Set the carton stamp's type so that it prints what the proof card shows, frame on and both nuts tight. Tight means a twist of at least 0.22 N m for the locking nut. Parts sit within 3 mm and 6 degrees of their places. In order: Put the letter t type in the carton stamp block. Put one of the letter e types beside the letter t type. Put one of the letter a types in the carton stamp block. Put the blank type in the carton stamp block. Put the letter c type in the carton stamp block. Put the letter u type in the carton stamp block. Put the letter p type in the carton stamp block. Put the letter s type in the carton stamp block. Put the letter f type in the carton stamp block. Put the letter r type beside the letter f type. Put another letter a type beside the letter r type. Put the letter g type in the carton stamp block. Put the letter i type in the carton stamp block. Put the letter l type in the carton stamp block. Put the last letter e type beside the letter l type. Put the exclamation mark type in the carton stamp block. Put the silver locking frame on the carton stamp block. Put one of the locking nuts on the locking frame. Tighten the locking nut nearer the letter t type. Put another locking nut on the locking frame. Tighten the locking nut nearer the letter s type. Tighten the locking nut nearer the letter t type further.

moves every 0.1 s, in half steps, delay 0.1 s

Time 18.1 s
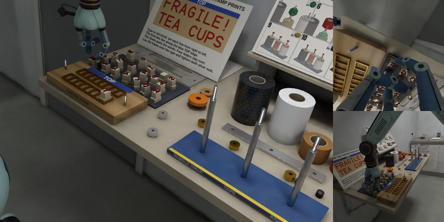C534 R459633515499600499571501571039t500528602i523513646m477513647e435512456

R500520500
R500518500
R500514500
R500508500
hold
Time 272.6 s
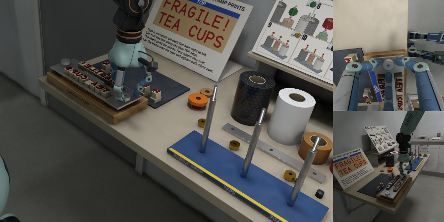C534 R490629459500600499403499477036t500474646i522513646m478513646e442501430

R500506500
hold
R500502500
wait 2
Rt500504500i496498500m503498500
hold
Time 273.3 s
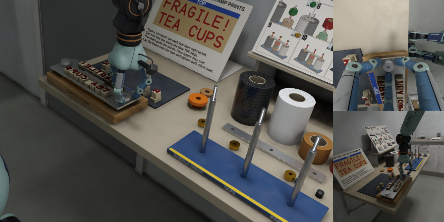C534 R490631459500600499403500477036t500474646i522513646m478513646e443501431

Rt500504500i496498500
Rt500504500i496498500m503498500
Rt500504500i497498500m503498500
Rt500504500m503498500
Rt500502499i496497498m503498499
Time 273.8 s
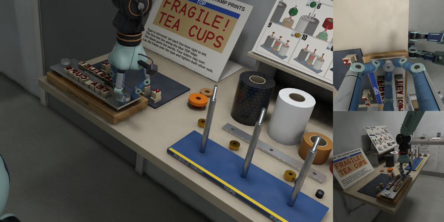C534 R490631459500600499403500477024t500480646i517510647m482510646e443501431

Rt500509496i487492493m512493494
Rt500515492i479488487m520488488
R500500500500506500500t500516492i478488487m521488487
R502502501500512500500
R502504501500520500500t500516492i479488487
R500504500500530500500i479487486m519487487
R500504500500542500500t500517491i477487485m520485486
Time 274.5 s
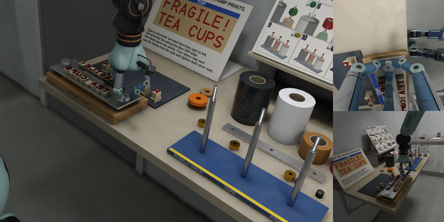C534 R490631459500600499401500486019t500482645i515509646m485511645e443502431

R500504500500550500500
R500502500500556500500t500518490i476487484m520484486
R502502501500558500500i475487484
R502504501500558500500
R500502500500560500500t500519490i474487483m521483485
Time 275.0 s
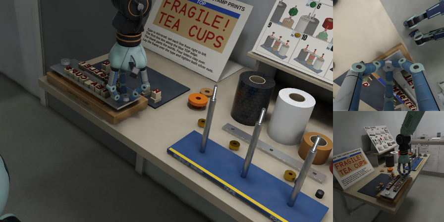C534 R490631459500600499405500531019t500482645i516508645m486511645e443502431

R500502500500558500500m521482484
R500504500500554500500i474486482
R500502500500552500500
R500502500500548500500
R500502500500544500500
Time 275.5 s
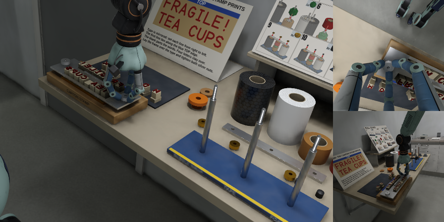C534 R490631459500600499432501574019t500482645i515508645m486510645e443502431

R501502498500540500500
R501502498500538500500
R500502500500540500500t500519489m521481484
R500502500500540500500
R501502498500536500500
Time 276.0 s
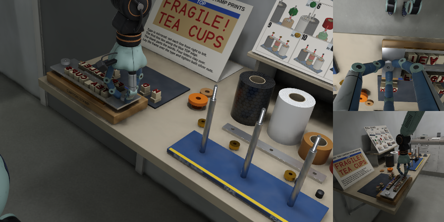C534 R490631459500600499465501594019t500482645i515508645m486510645e443502431

R501502498500528500500
R501502498500520500500t500521488i472486481m522480482
R501502498500514500500
R500502500500514500500i472486480m522479482
R500502500500514500500
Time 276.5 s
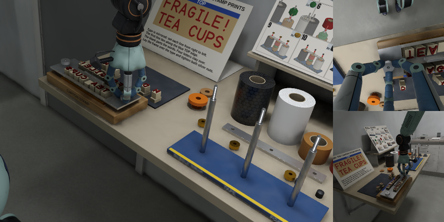C534 R490631459500600499488501599019t500482645i515508645m485510645e443502431

R501502498500512500500
R501502498500512500500
R501502498500514500500
R501502498500514500500
R501502498499514502500
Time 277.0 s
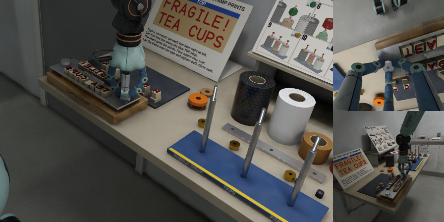C534 R490631459500600499500501600019t500482645i515509645m485509645e443502431

R501502498499514502500
R501502498500514500500
R501502498500524500500
R501502498500534500500
R501502498500538500500
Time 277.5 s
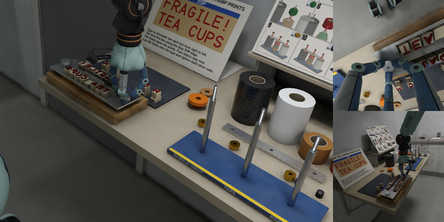C534 R490631459500600499515501599019t500482645i515509645m485509645e443502431

R501502498500538500500
R501502498500540500500
R501502498500538500500t500522488i473485481m522478482
R501502498500528500500
R501502498500520500500
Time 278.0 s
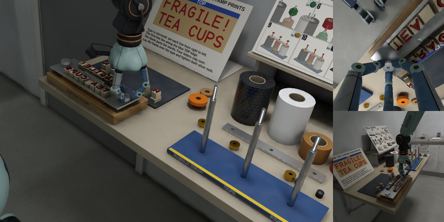C534 R491631459500600499548501588019t500482645i515508645m485509645e443502431

R500502500500516500500
R500502500500512500500
R501502498500512500500
R501502498500514500500
R498502499500514500500
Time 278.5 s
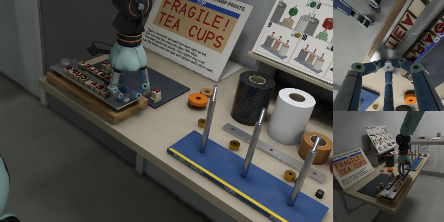C534 R491631459500600499560501580019t500482645i515508645m485509645e443502431

R498502499500514500500t501522488i472487482m521478482
R500502500500514500500
R500502500500514500500
R501502498500512500500
R499502497500512500500
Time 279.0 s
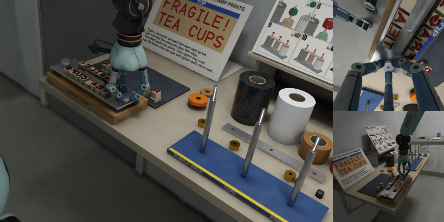C534 R491631459500600499570501572019t500482645i515508645m485509645e443502431

R498502499500514500500
R500502500500514500500
R500502500500514500500t501521488i473487482m520478482
R498502499500514500500
R498502499500514500500
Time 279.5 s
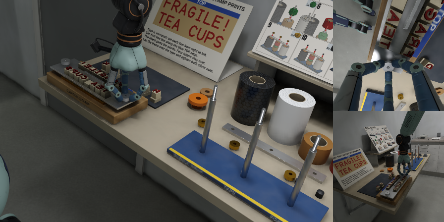C534 R491631459500600499578501563019t500482645i515508645m485509645e443502431

R498502499500516500500t501522487m521478482
R500500500500498500500
Rt501521488i472486481m524493486
Rm525495486
Ri472484481m526496487
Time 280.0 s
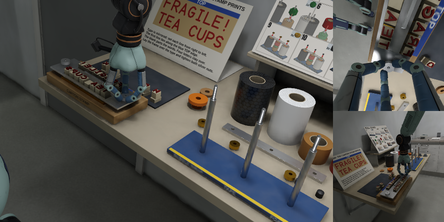C534 R490631459500600499580501560019t500483644i515509645m482498643e443502431

hold
R501500503500504500500i473483480m526497486
R501500503500516500500i473483481m527498486
R501500503500532500500
R501500503500540500500t500520489i473484481m527499486
R501500503498538499500
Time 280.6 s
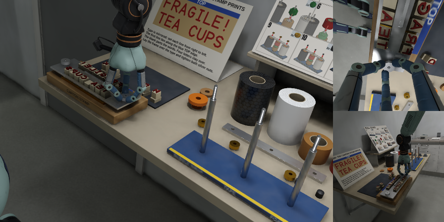C534 R490631458500600499586501550019t500483644i517507646m483501644e443502431

R501500504498524499500t501519489i471487481m525497487
hold
hold
R499500502500500500500i469489480
hold
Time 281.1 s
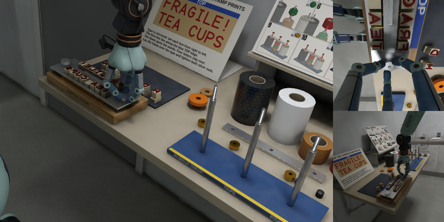C534 R490631458500600499594501534019t500484644i519506646m485505644e443502431

hold
R501500503
R500500500t501517490i468489479m524495486
hold
hold
Rt501516491i467489479m524495486
R500500500
hold
Rt501515492i466489479
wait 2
R503500505500500500500t501508496i480492491m513496494
R504500508500498500500t500501500i498499500m502500500
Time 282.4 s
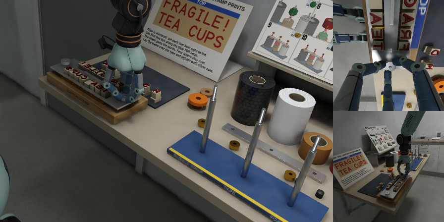C534 R490631458500600499594501534018t500485644i520507646m486506644e443501431

R504500508500492500500t500498500i502501500m499501500
R502500507500484500500t500498499i503502500m498503500
R501500504500470500500
R501500503500456500500
R500500500500448500500
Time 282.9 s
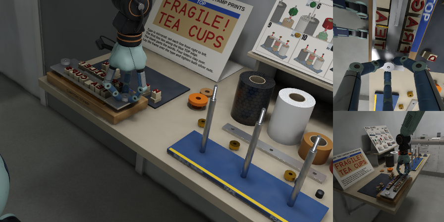C534 R491631459500600499587501550026t500480644i522508646m482508645e443502431

R500500500500446500500
R500498500500454500500
R500500500500464500500
R500500500500480500500m502500499
Rt500502499
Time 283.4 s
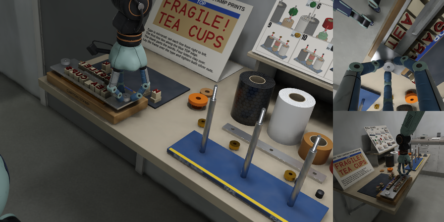C534 R491631459500600499559501580027t500480644i523508646m482508645e443502431

hold
hold
Rt500495503i495502501m497503502
Rt500494503
R500500500500502500500i495501500m497503502
R500502500500504500500t500503499i494498498m504498499
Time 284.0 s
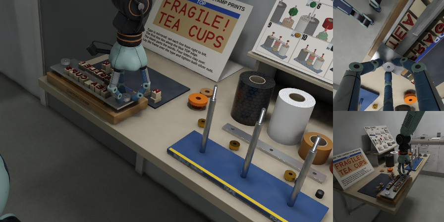C534 R491631459500600499559501581029t500476646i519510647m481511646e443502431

R500504500500508500500t500515494i483491491m517491492
R500504500500512500500t500523489i473485482m527485483
R500502500500520500500t500522488i471484479m527485481
R500502500500530500500t500518491i474486483m523486485
R500500500500536500500t500512494i480490488m516489490
